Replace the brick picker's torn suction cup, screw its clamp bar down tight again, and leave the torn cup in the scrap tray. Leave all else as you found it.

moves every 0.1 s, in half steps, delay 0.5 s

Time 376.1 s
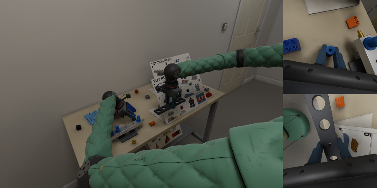C531 R532633426500600500443500582039e650581472 L477661437562578506509500400019e460609308

L501478498
hold
hold
hold
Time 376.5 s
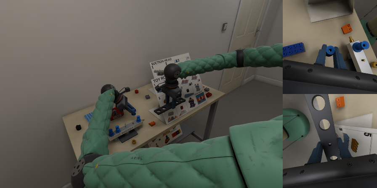C531 R532633426500600500443500582039e650581472 L477649437562578506510500400019e457605308

L502486494501498498500
L504474488501496498500
L502464478501492496500
L502460468502486494500
L502462456502476491500
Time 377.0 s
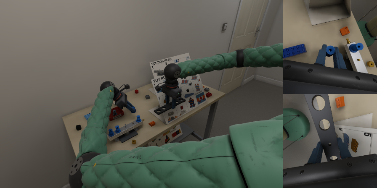C531 R532633426500600500443500582039e650581472 L477645437563578506509500400019e456604308

L501466447502470491500e493518428
L499476443501466496500e495518422
L500488442500466500500
L499498446498466503500
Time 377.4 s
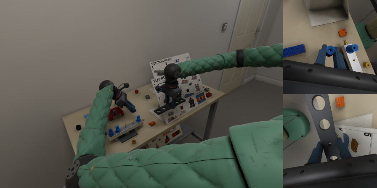C531 R532633426500600500443500582039e650581472 L477642436563577507512500401019e455603304

L500510452496470505500
L503520464496478505500
L504526478498484506500
L507532491498490503500
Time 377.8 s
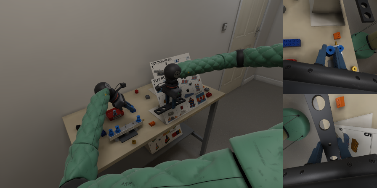C531 R532633425500600500443500582039e650581472 L477635424563574523534500406019e452606286

L507530498499496502500
L507520501
L504510498
L502504497
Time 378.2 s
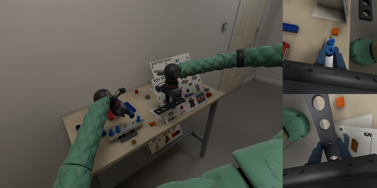C531 R532633425500600500443500582039e650581472 L476637414555576534553500415019e451606269

hold
hold
hold
L503500502
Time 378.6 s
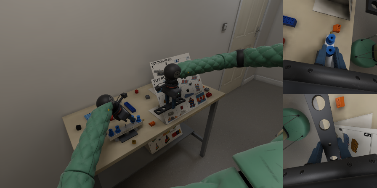C531 R532633426500600500443500582039e650581472 L477643413552577536557500418019e452608267

L503502502
L503506502
L503506500499496502500
L503504500499484502500
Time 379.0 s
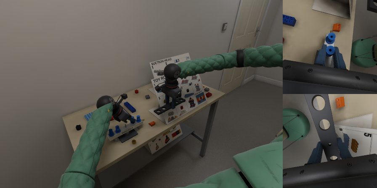C531 R532633425500600500443500582039e649581472 L477644413552577536557500418019e452608266

L503504500500476500500
L503504500500496500500
L504504501500522500500
R502498501 L504502501500532500500
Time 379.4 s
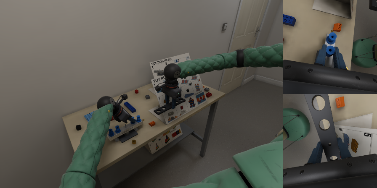C531 R532633425500600500443500582039e650581472 L477646413552578536557500418019e452608267

L503500500500528500500
L503500500500504500500
L503500500502484501500
L503500500502484501500
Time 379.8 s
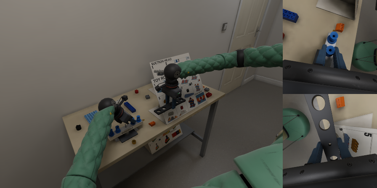C531 R532633425500600500443500582039e650581472 L477647413549578539562500421019e453609265

hold
hold
hold
L502498501502500501519
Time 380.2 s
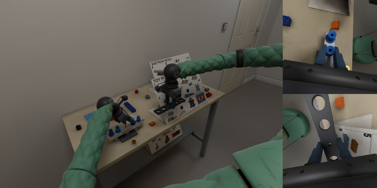C531 R532633426500600500443500582039e649581472 L477648413554578533553499415019e452608269

hold
hold
hold
L503496500
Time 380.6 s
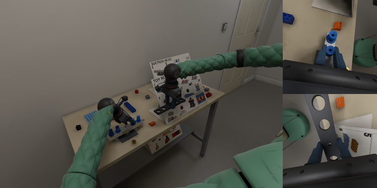C531 R532633425500600500443500582039e649581472 L477648413552578536557500418019e453609267

hold
L503490500
L501482498
L498468496
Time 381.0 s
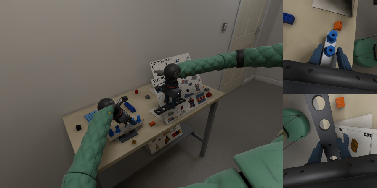C531 R532633425500600500443500582039e649581472 L477648413552578536557500418038e453609267

L498454493
R499498494 L495446483498502499504
R493498487 L493444467500504497500
R481498472 L491450447502508497500
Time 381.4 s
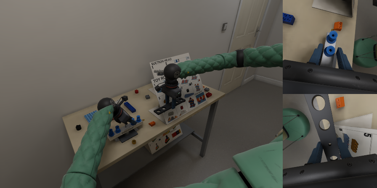C531 R532633425500600500443500582039e649581472 L477647413552578536557500418038e452609267

R468500457 L486460423504512495500
R452502447 L486470408503516492507
R439504442 L485478399503518492500
R428506443 L484480396503520492500
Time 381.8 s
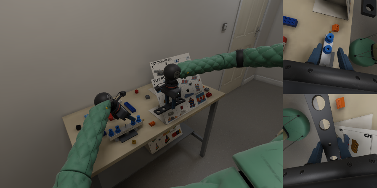C531 R532633425500600500443500582039e649581472 L476638411552578535556500417042e450605265

R421504451 L487482396503520492500
R418502462 L487480396503518492511
R415502469 L487480393502518491500
R413504478 L486480395501520493500
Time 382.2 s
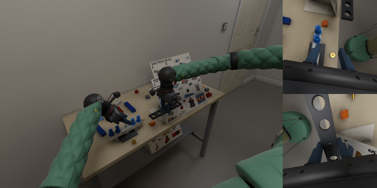C531 R523634415500600500443500582039e639583470 L472630393558575532548500412049e448599252

R410504485 L486480395501520493500
R408502494 L486480401502518491500
R408502501 L489484413501514493500
R411504507 L491486430501512496500
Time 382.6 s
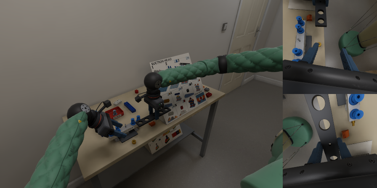C531 R504636405501600500443500582039e619586464 L468627370566570526536501407060e448591233

R424506509 L496490454501510496500
R441510510 L500494474
R460512509 L502494491
R478510506
